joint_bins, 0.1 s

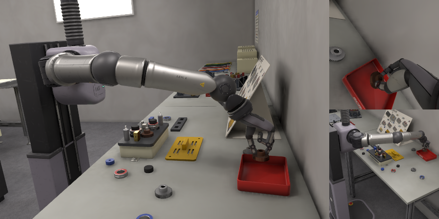R joints 95 32 63 50 -79 -38 13, 698 -217 68, 0 0 -100, 99 11 0, 8, tips 13 26 104, 13 55 105, 6 37 52, -8 36 47. Torso joints 780. Base. Camera 652 -936 380, -27 93 -25, 96 26 -8

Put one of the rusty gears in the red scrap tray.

128 128 128 129 128 128 129 0 128 128 128 128 128 128 128 128 128 128 128 128 128 128 128 128
